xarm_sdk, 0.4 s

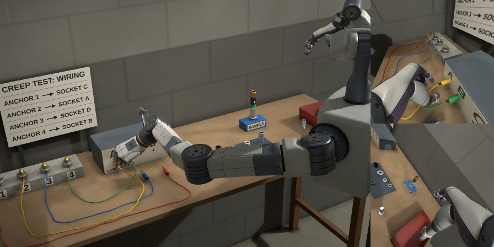R 368 -459 359, 0 0 -100, 100 0 0, 96, tips 15 -12 123, 21 106 124, 4 106 125, -13 107 122, -28 104 102. L 799 289 81, 46 -20 -87, -42 -91 0, 19, tips 15 -23 124, 16 -71 126, 7 -44 74, -10 -40 66, -22 -39 59. Base. Camera -395 1374 1022, 57 -69 -45, -79 -62 -4
right.set_servo_cartesian([368.2, -459.2, 359.0, 180.0, -0.1, 90.0])
right.set_gripper_position(850)
right.move_thumb(14.9, -12.0, 123.1)
right.move_index(21.1, 105.7, 124.2)
right.move_middle(3.9, 106.2, 125.3)
right.move_ring(-12.5, 106.7, 121.6)
right.move_little(-28.1, 104.4, 102.2)
left.set_servo_cartesian([799.3, 289.0, 81.3, -179.7, -30.0, -24.8])
left.set_gripper_position(167)
left.move_thumb(14.8, -23.4, 124.1)
left.move_index(15.6, -70.5, 125.5)
left.move_middle(6.7, -43.9, 74.3)
left.move_ring(-10.0, -40.3, 65.9)
left.move_little(-21.6, -39.5, 59.1)
base.move(0.0, 0.0, 0.0)

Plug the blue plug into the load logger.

right.set_servo_cartesian([368.1, -459.2, 359.1, 180.0, 0.0, 90.0])
left.set_servo_cartesian([726.9, 262.9, 60.8, -180.3, -30.2, -25.5])
left.set_gripper_position(165)
left.move_thumb(14.9, -23.5, 124.1)
left.move_index(15.5, -70.3, 125.5)
left.move_middle(6.7, -43.9, 73.9)
left.move_little(-21.7, -39.6, 59.5)
